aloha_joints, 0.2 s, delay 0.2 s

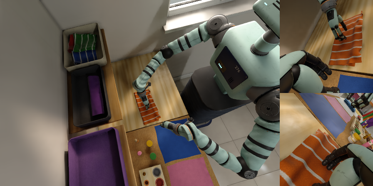R joints 55 23 -54 55 111 -72 -50, 513 -49 25, 0 0 -100, -7 100 0, 39, tips 13 14 104, 18 65 106, 3 65 105. L joints 26 48 -33 119 67 -79 38, 430 165 123, 0 0 -100, -79 61 0, 26, tips 13 -20 104, 18 -59 105, 3 -58 105. Torso joints 299. Base. Camera 575 251 955, -4 -40 -92, -97 24 -7
[0.461, 0.846, -0.581, 2.083, 1.166, -1.376, 0.668, 0.32, 0.013, -0.020, 0.104, 0.018, -0.059, 0.105, 0.003, -0.058, 0.105, 0.961, 0.403, -0.945, 0.963, 1.940, -1.254, -0.872, 0.48, 0.013, 0.014, 0.104, 0.018, 0.065, 0.106, 0.003, 0.065, 0.105, 0.299, 0.000, 0.000, 0.000]

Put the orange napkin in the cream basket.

[0.461, 0.846, -0.581, 2.083, 1.167, -1.376, 0.668, 0.33, 0.012, -0.019, 0.105, 0.018, -0.059, 0.105, 0.003, -0.059, 0.105, 0.955, 0.375, -0.940, 0.909, 1.941, -1.252, -0.922, 0.48, 0.013, 0.014, 0.104, 0.018, 0.065, 0.106, 0.003, 0.065, 0.105, 0.299, 0.000, 0.000, 0.000]
